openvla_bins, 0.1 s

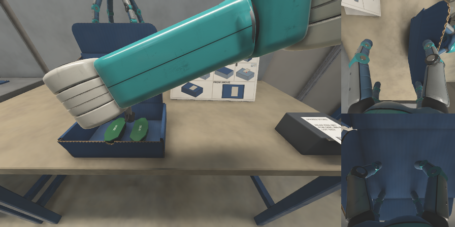R -102 -113 342, -1 -41 91, -71 -64 -30, 90, tips 0 -52 122, 52 0 123, 0 52 123, -52 0 122. L -142 -251 337, 1 80 59, 70 42 -58, 126, tips 0 71 124, 73 0 123, 0 -73 123, -72 0 123. Base. Head 0 36. Camera 1088, 0 -81 -59

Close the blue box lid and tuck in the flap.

128 128 128 128 128 128 183 128 128 128 128 128 128 128 128 128 128 128 128 128 131 125 128 128 128 255 128 128 128 128 128 128 128 128 128 127 128 128 128 128 128 128 128
